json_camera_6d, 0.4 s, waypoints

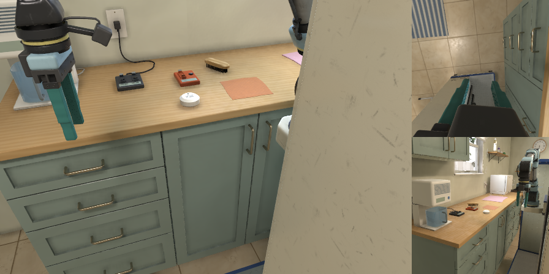R -234 -21 512, 1 82 57, -12 -57 82, 41. Camera 1375, -1 -82 -57
{"arm": {"position": [-0.234, -0.021, 0.512], "rotation": [-0.993, 0.078, -0.093, -0.121, -0.566, 0.816], "gripper": 0.041}}

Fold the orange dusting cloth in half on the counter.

{"arm": {"position": [-0.222, -0.107, 0.638], "rotation": [-0.985, -0.090, 0.149, 0.173, -0.564, 0.807], "gripper": 0.041}}
